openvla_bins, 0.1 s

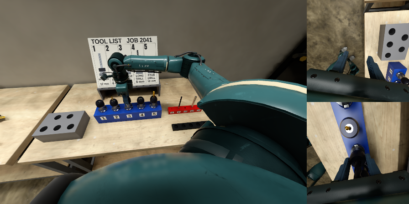R -147 -17 565, 0 70 72, -11 -71 69, 40. L -502 133 282, 0 70 72, 17 -71 69, 50. Base. Head -40 46. Camera 1346, 0 -70 -72

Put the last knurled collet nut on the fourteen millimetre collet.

128 129 129 128 140 141 71 128 128 128 128 128 128 116 128 128 128 128 128
